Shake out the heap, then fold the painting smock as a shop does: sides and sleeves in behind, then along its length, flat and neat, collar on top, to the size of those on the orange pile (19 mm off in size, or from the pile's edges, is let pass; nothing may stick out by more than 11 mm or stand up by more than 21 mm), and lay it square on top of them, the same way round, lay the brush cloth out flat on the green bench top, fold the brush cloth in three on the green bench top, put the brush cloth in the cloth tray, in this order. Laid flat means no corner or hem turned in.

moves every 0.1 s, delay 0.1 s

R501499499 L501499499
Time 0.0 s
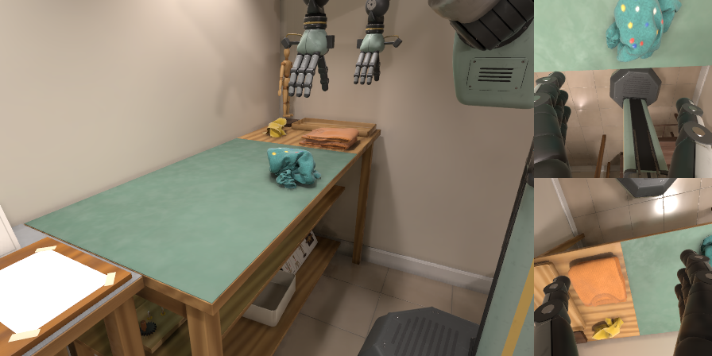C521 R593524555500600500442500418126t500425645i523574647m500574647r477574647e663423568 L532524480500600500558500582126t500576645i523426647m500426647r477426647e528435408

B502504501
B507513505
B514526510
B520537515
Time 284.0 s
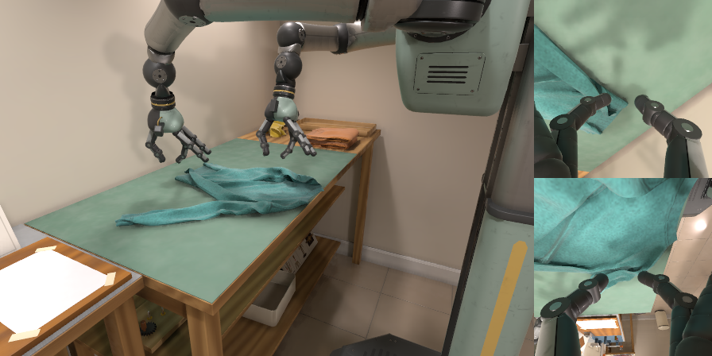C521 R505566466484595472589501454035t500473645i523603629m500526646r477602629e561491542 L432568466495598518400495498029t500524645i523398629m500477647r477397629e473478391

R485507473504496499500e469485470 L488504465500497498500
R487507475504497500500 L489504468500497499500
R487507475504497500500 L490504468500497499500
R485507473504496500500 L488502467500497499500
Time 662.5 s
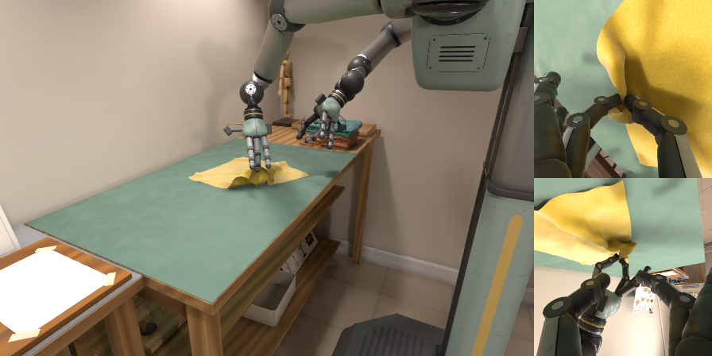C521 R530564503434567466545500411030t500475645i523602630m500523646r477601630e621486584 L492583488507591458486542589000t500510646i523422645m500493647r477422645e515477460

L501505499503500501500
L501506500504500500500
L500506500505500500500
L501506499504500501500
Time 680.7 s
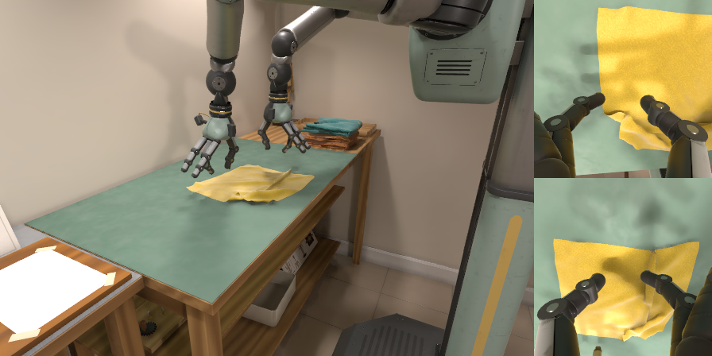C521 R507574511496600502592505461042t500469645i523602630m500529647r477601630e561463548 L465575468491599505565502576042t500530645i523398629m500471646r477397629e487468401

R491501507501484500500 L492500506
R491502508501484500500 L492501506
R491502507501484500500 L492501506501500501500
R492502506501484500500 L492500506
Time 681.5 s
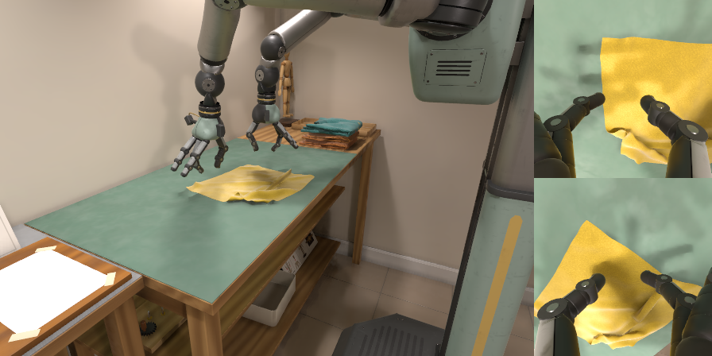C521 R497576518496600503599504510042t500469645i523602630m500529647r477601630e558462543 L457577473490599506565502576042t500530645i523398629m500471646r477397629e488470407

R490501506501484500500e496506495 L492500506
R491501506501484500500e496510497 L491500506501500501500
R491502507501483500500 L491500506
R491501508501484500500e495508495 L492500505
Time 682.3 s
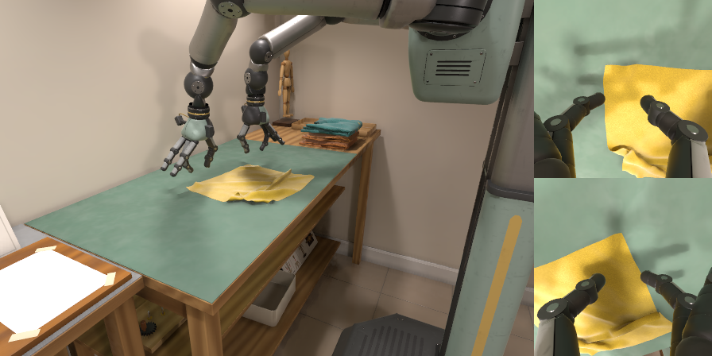C521 R488578524495600504582502558042t500469645i523602630m500529647r477601630e555468540 L448578479489599508565501576042t500530645i523398629m500471646r477397629e488473413

R492501506501483500500e495509493 L492500505
R492500506501484500500 L493500506501500500500
R496501504500491500500e497509496 L497500505
hold
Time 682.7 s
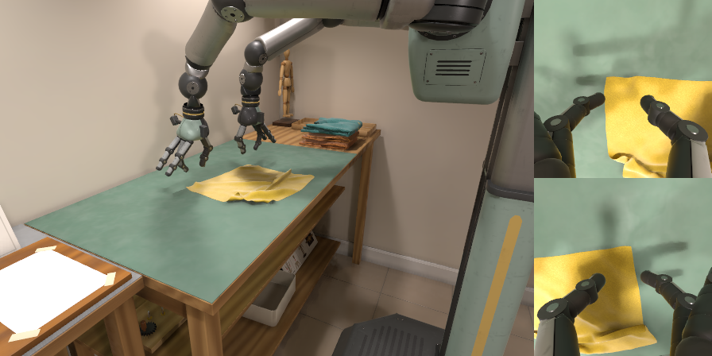C521 R484579526495600504566500575042t500469645i523602630m500529647r477601630e553470538 L445578481490599509566500576042t500530645i523398629m500471646r477397629e489474417

R502499500 L501498499
hold
hold
hold
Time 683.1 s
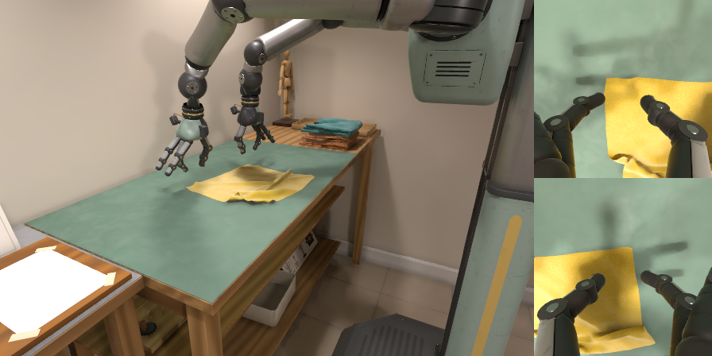C521 R484579526494600504565501576042t500469645i523602630m500529647r477601630e553471538 L444578481490599509566500576042t500530645i523398629m500471646r477397629e489475417

hold
R503500500 L502499500
R503499500
hold
hold
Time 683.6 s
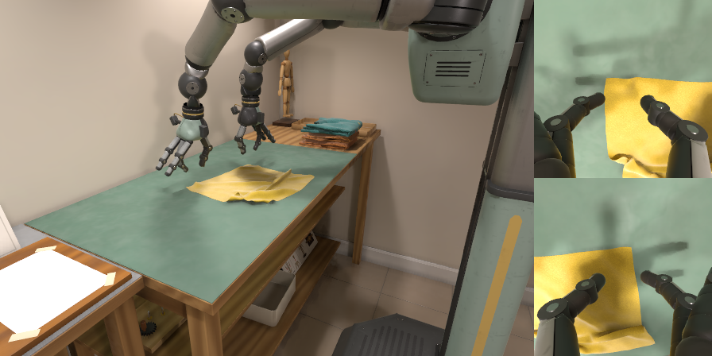C521 R484579527494600504566501576042t500469645i523602630m500529647r477601630e554471539 L444578481490599509566500576042t500530645i523398629m500471646r477397629e489475417

hold
R498506498500499500500 L502506500500499500500
R494513497 L503513501
R492516496500499500500 L504516502500499501500
R492516495501498500500 L504516503500498501500
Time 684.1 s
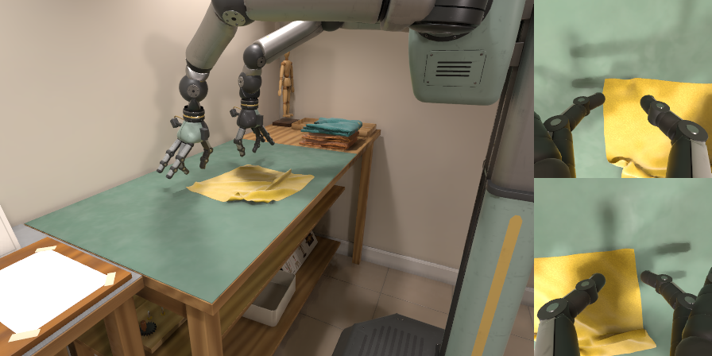C521 R483582526495600504565500576042t500469645i523602630m500529647r477601630e552474536 L445581482490599509565500576042t500530645i523398629m500471646r477397629e489477418

R494516495e493524485 L504515504500498500500
R495515496500499501500 L504514503e503512512
R497512498 L503511501500499500500
R499508500 L502508501
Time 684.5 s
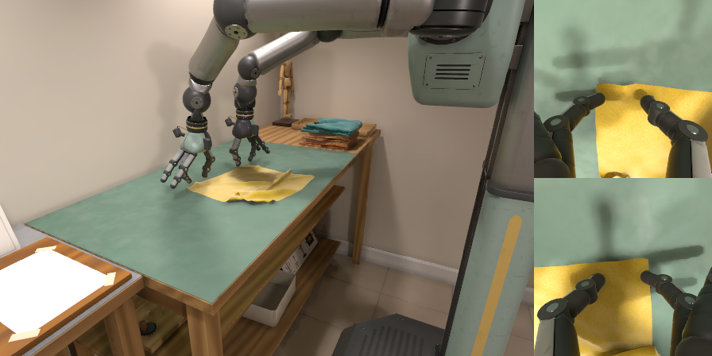C521 R479589524495600504563500578042t500469645i523602630m500529647r477601630e549482531 L446589483489599509563500578042t500530645i523398629m500471646r477397629e490482421

R503509499 L502510499
R502506500 L501506500
L502504499
R502503500
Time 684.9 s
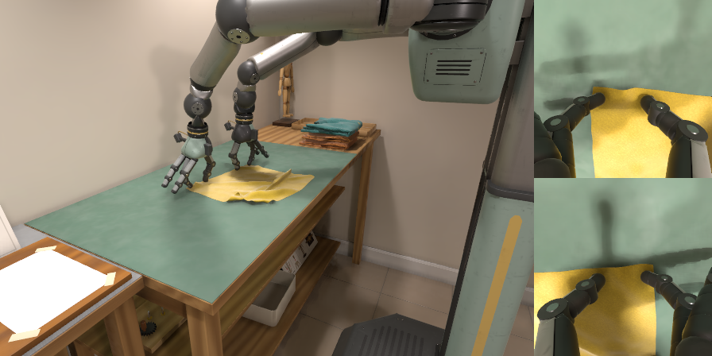C521 R478592524494600504563500578042t500469645i523602630m500529646r477601630e549484529 L446592483489599509563500578042t500530645i523398629m500471646r477397629e490484422

hold
Lm500501501
Rt500501500i500501499m500499500 Lt500498500
R501503499t500505500m500496500e499510496 L502502500t500495500m500504500
R500503499 L503502501m500505500
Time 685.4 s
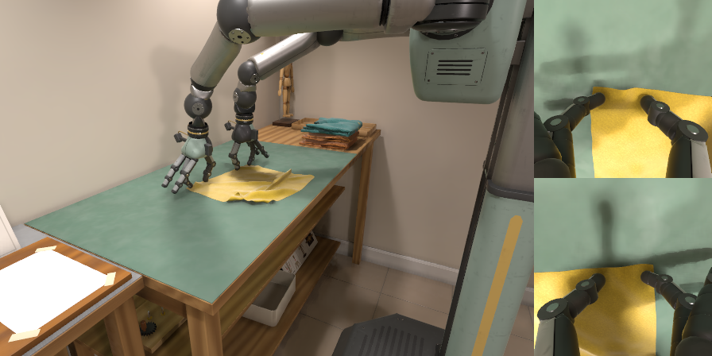C521 R478592524494600504563500578042t500470645i523601630m500529646r477601630e549484529 L446592483489599509563500578042t500530645i523398629m500471646r477397629e491484422

R500503499t500504500 L503502501t500495500
R500503498t500504500m500496500e498510493 L503502501t500495500m500505500
R500503498t500504500 L503502501t500495500m500505500
R501503498t500504501m500496501 L503502501t500495500
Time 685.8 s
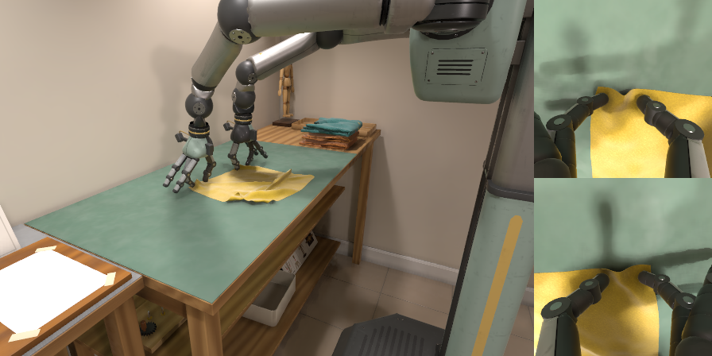C521 R477592523494600504563501578033t500475644i523601631m500525646r477601630e549487528 L447592484489599509563500578032t500525645i523398629m500476646r477397629e491484423

R501503499t500504501m500496501 L503502501t500495500m500504500
R501503498t500504501 L503502501t500495500m500504500
R501503498t500505500m500495500 L503502501t500495500m500504500
R501503498t500505500m500495500 L503502501t500495500m500504500
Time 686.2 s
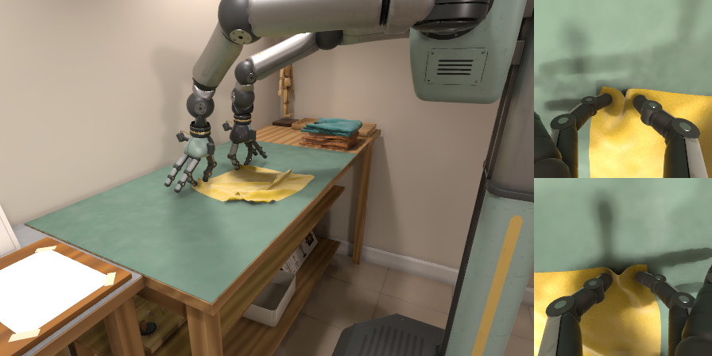C521 R477592522494600504563501578025t500479645i523601631m500522647r477601630e548487527 L448592485489599509563500578022t500520645i523398629m500480646r477397629e491484423

Rt500505500m500495500 Lt500495500m500504500
Rt500505500m500495500 Lt500496500m500504500
Rt500504500m500496500 Lt500495500m500504500
Rt500504500m500496500 Lt500495500m500504500
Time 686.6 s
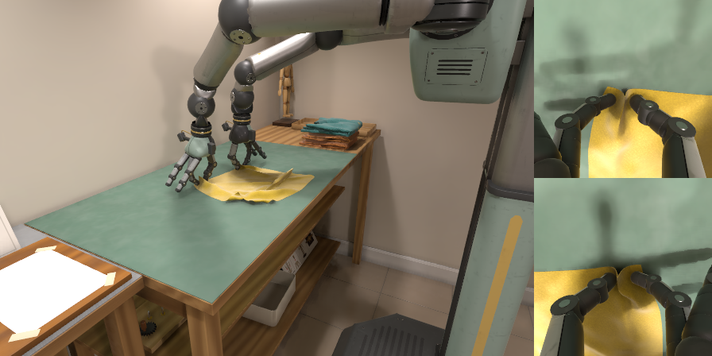C521 R476592521494600504563501578014t500484645i523601631m500516646r477601630e548487526 L448592486489599509563499578014t500517645i523398629m500485646r477397629e491484424

Rt500504500m500496500 L501502498t500495500m500504500
Rt500504500m500496500 Lt500495500m500504500
Rt500504500m500496500 Lt500495500m500504500
Rt500502500m500496500 Lt500494499m500504500
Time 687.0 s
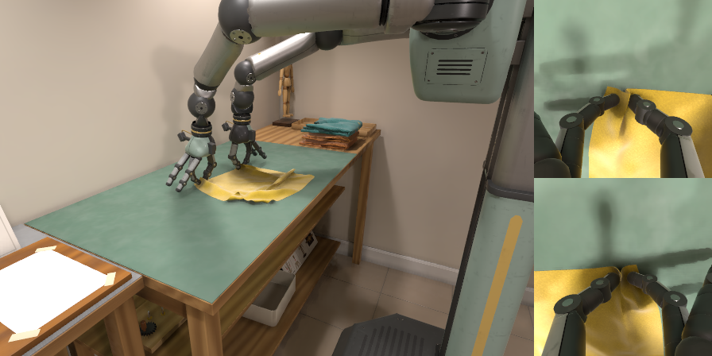C521 R476592521494600504563501578007t500488645i523601631m500512646r477601630e548487526 L448592486489599510563499578007t500514645i523398629m500489646r477397629e491484424

Rt500499500m500496500 Lt500494499m500504500
Rm500496500 Lt500493499m500504500
Rm500496500 Lm500505500
Rm500496500 Lt500493499m500505500
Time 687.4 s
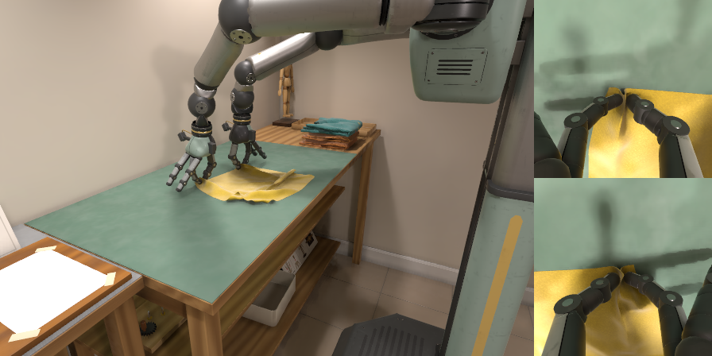C521 R476592521494600504563501578003t500487644i523601631m500508646r477601630e548487526 L448592486489599510563499578001t500512646i523398629m500493647r477397629e491484424

Rt500499500m500496500 Lt500498499m500506500
R502502500m500495500 L499502497m500507500
R503497500m500495500 L500497497t500486494i500502502m500517491r500502501
R503491500501500500500m500497500 L502491498498500499500t500474487i500504504m500531479r500505504
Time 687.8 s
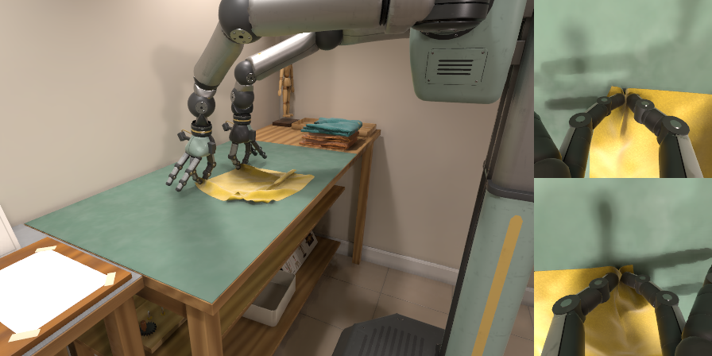C521 R477592522494600504563501578001t500485645i523601631m500504647r477601630e548487526 L448591486489599509563499578000t500513646i523398629m500496648r477397629e491484424

R503485501501500501500t500511496i500500499m500484491r500499500 L503486500t500465479i500506505m500541465r500506505
R505483500501500502500t500522490i500497502m500470479r500497503 L504484501499500499500t500471484i500506505m500536474r500506505
R505483501t500530483i500495504m500461467r500494505 L504483500499500499500t500477488i500506505m500528482r500506505
R505484500501500501500i500494504m500461468r500494505 L505483500t500482492i500507505m500522488r500507505
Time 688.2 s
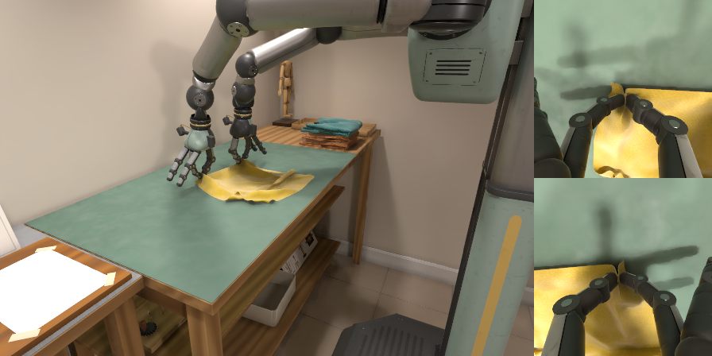C521 R477587522492600506563501578000t500486645i523596634m500503647r477598633e549483531 L449586486491599507563500578000t500511646i523404634m500496647r477404634e491480423

R506478500501499501500i500496503r500493505 L507478499i500507505r500507504
R510473498i500497502r500494504 L510473497500499500500i500507504r500507504
R512469498501499500500r500496503 L512470496i500507504r500507504
R513469497501498500500r500495503 L514469496500499501500i500507504r500507504
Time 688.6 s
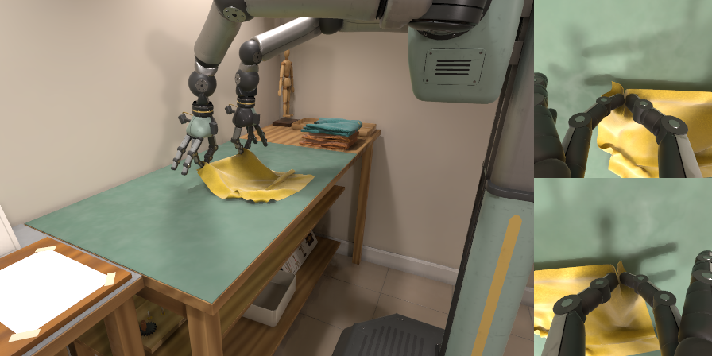C521 R480577521491599507562500578000t500487644i523588641m500503646r477590639e552475536 L452576485491599507562500579000t500511646i523412640m500495647r477412640e490474420

R512469498i500502499r500495503 L513469496500498501500i500507504r500507504
R511470498500499501500r500498501 L513469497r500507504
R511471498500499501500r500497501 L513470497500499500500
R511471498500498500500r500497502 L513470496501498500500i500502501
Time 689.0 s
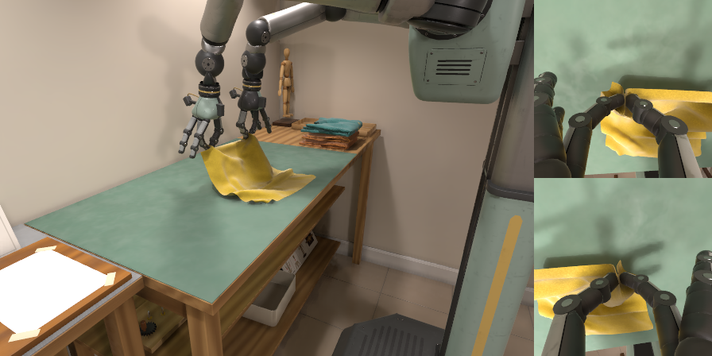C521 R484563520489599508560500580000t500487644i523588640m500503646r477586641e555466541 L457563484490599507560500580000t500511646i523419644m500495647r477420644e490465414

R511471498r500496502 L514470495
R512472497501499501500r500496502 L514471494500499501500
R515473497501499501500r500498501 L517472495500499501500i500501500
R518473496500498500500r500498501e511479504 L520473494500498500500
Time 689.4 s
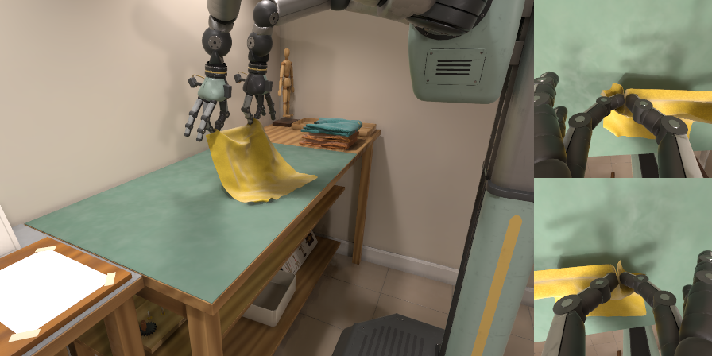C521 R489551519488599508559500581000t500487644i523589640m500503646r477582644e560457545 L463550482488599508559500581000t500511646i523420645m500495647r477422645e490458408

R519473496r500498501e512474502 L522474493i500501500
R520473495500498499500 L523474492500498499500t500480491i500501500m500524486e506480493
R521474494e513479503 L522474492t500482491m500522487e509475495
R522475495500498500500i500499500e515475501 L522475493499498500500
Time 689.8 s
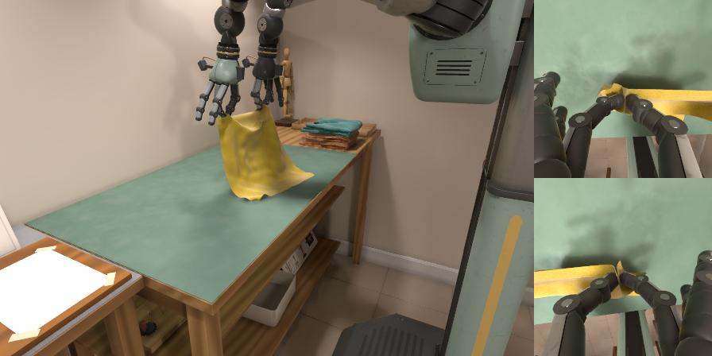C521 R497539517488599508556500583000t500487644i523589640m500503646r477580645e566447547 L472538478488599508556500583000t500511646i523422645m500495647r477422645e492450403

R521475495500498500500r500499500 L522474494499498500500t500481491m500525486e510477496
R520475495500498499500i500499501 L522474494500498500500t500482491m500523487e512476495
R520475495499498499500i500496502r500499500 L522475493t500479490m500527484
R520476495i500495503r500499500e517480501 L522476492499498499500t500476488m500531481e510481494
